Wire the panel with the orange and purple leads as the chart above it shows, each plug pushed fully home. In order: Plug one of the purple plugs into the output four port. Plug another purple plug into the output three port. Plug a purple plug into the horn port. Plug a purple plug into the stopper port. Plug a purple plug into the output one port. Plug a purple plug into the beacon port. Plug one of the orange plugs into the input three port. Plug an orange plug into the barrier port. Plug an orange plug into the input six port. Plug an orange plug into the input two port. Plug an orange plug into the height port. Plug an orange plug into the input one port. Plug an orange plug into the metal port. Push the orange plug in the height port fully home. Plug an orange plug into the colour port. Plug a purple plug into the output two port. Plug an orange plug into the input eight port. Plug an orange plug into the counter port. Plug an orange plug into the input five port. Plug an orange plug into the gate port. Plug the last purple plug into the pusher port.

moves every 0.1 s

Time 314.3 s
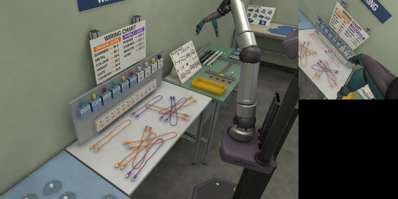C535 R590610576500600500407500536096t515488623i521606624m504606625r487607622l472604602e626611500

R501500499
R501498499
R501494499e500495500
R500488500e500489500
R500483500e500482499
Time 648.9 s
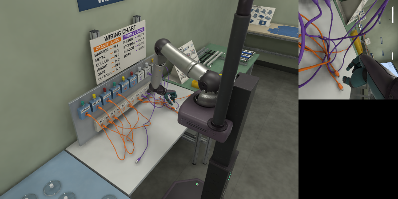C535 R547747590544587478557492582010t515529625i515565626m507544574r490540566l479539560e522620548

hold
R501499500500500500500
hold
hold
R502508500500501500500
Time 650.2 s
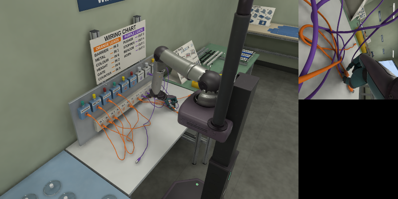C535 R548759590543588478559492581010t515529625i515565626m507544574r490540566l479539560e522631550

hold
hold
Rt500506500i500494500
hold
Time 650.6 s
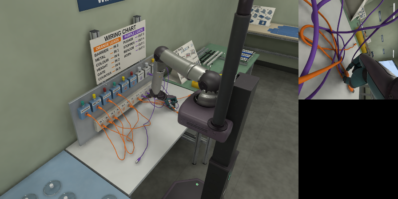C535 R548759590543588478558492581006t514532625i515562626m507544574r490540566l479539560e522631550

Rt501506500i501494500
Ri501495500
Rt502511497i502489497m500500499r500500499l500500499
Rt503521493i504479492m500500497r500500497l500500497
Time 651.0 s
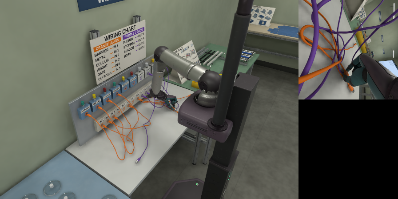C535 R548759590543588478558492581002t514534625i516559626m507544573r490540566l479539559e522631550

Rt504529488i505472487l501500497
Rm500500497r500500497
Rm500500497r500500497l501501498
Rm500500497l501500498
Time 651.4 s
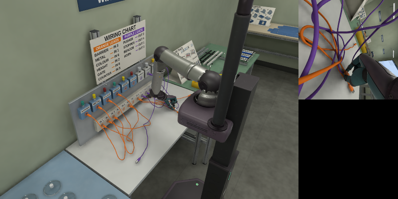C535 R548759590543588478558492581001t513535625i516558626m507544569r490540562l479540556e522631550

Rm500500497r500500497l500500498
Rm500500497r500500497l500500498
hold
Rm500500497r500501497l500501498
R502499498t505530487i505471486m500500497l500501498
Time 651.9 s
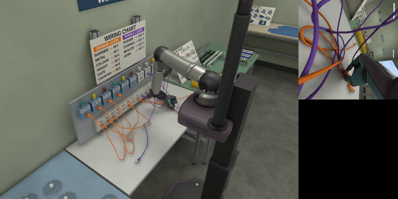C535 R548759590543588478558492581001t513535625i516558626m507544565r490540558l479540553e522631550

R508494493500499500500t506532485i506469484
R515487486500497500500m500501498r500501499l500501499
R523477478500495500500
R529471472499492500500
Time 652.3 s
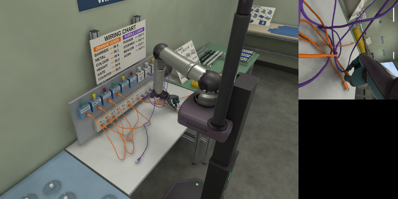C535 R553755585544588480555492583001t512536624i516558626m507545563r490541557l478541551e521627549

R530464470499487500500i506468484r499502499
R527461470499482499500e476465464
R516459475499473499500e466470450
R506459480499467498500e460479439
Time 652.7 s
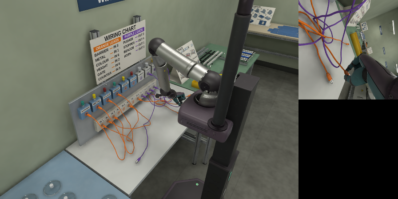C535 R562742577548587490533492594001t512536624i516558626m507545563r490543556l478541551e513614537

R498462484498464498500e469481445
R495465487498464498500e492475471
R492467490498463498500e512467494
R489466492499460499500e523462506
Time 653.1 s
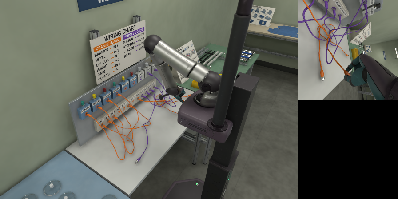C535 R560729573551586510491494599001t512536624i516558626m507545563r490543556l478541551e508606525

R486465492499458499500
R485466491499457499500
R483468491499457499500
R480472492500456499500
